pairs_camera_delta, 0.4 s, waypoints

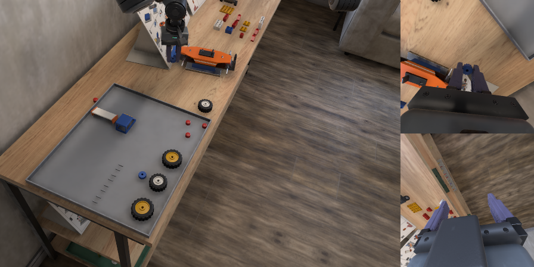R 524 -679 1557, -11 64 76, 82 49 -29, 94. L -103 -287 1274, -11 64 76, -98 4 -18, 23. Base. Camera 1679, 11 -64 -76

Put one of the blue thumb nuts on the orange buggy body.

R: position x=+0 y=+0 z=+0 | L: position x=+132 y=-51 z=+60 rotation rx=+1.0 ry=-5.8 rz=-6.9 grip=-11
